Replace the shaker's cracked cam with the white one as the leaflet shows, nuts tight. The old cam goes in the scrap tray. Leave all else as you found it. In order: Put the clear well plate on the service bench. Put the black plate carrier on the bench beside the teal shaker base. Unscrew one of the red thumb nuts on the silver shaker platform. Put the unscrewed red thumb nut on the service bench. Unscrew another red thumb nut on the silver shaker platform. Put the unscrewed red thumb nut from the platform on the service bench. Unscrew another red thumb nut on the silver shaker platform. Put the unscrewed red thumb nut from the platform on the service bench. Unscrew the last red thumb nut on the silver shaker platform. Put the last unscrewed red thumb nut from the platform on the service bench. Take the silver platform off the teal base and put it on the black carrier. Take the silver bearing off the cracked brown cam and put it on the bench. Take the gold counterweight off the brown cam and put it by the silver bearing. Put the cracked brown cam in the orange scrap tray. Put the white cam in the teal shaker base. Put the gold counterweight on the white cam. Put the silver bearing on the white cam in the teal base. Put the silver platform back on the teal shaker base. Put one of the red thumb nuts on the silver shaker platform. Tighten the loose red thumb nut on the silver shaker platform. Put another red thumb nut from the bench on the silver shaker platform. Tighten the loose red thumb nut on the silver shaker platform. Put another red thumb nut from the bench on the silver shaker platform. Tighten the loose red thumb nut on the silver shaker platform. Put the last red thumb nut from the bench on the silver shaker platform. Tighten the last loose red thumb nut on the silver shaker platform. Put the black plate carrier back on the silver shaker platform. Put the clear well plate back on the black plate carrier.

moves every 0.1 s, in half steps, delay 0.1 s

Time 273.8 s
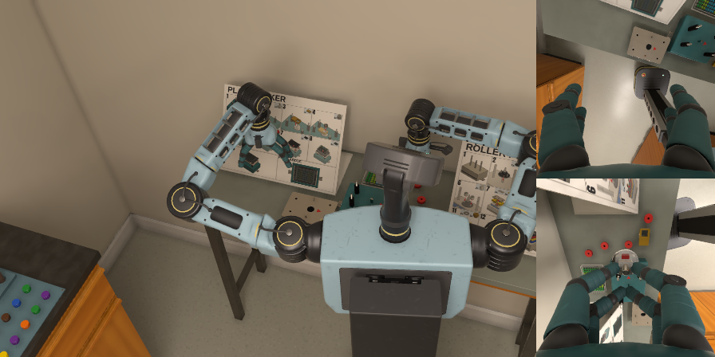C548 R555848560500600499461499408013t519486631i519514631m481506628r481494628e618799522 L451819556499600500599501489111t519566631i519434631m481434631r481566631e404799505

B510552500
B508546501
B506537501
B505526500
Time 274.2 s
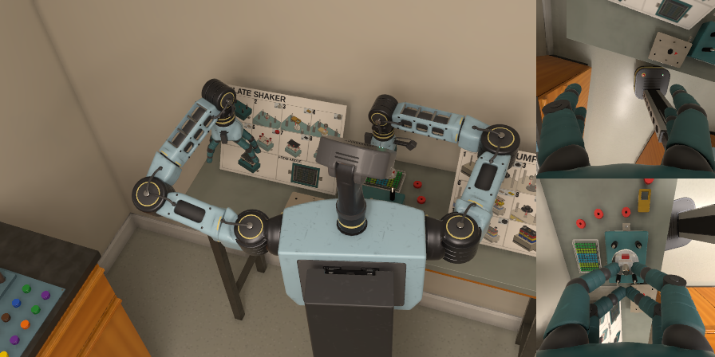C548 R536848566500600499461500408013t519486631i519514631m481506628r481494628e603799527 L432820562499600500599501489111t519566631i519434631m481434631r481566631e389799510

B503514500
R509500496
hold
hold
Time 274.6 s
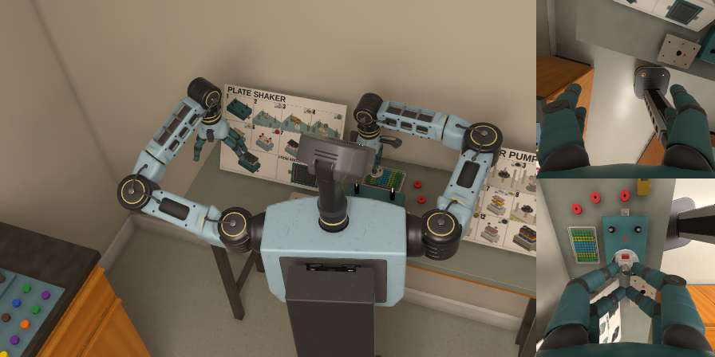C548 R529848568500600499461500408013t519486631i519514631m481506628r481494628e597799528 L425819564499600500599501489111t519566631i519434631m481434631r481566631e382799512

hold
hold
hold
hold
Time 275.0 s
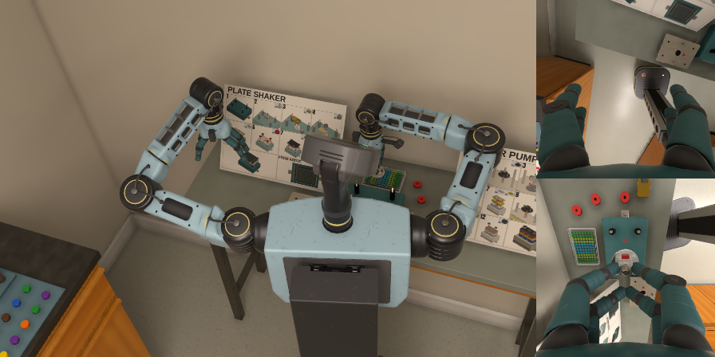C548 R530848568500600499461500408013t519486631i519514631m481506628r481494628e596799529 L426819564499600500599501489111t519566631i519434631m481434631r481566631e382799512

hold
hold
Rt500510497i500481491
hold
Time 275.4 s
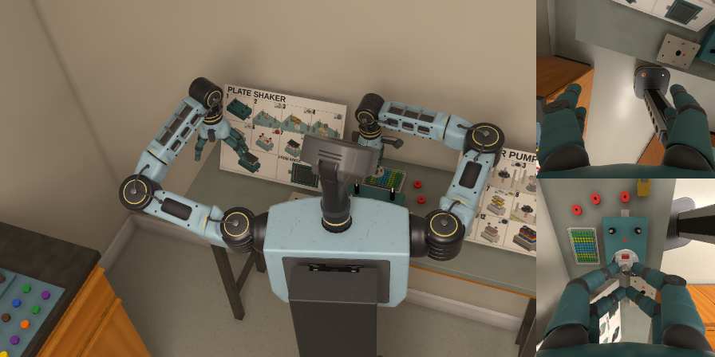C548 R530848568500600500461500408013t519486631i519514631m481506628r481494628e596799529 L426819564499600500599501489111t519566631i519434631m481434631r481566631e382799512

hold
R499512498
R497530499
R494560501
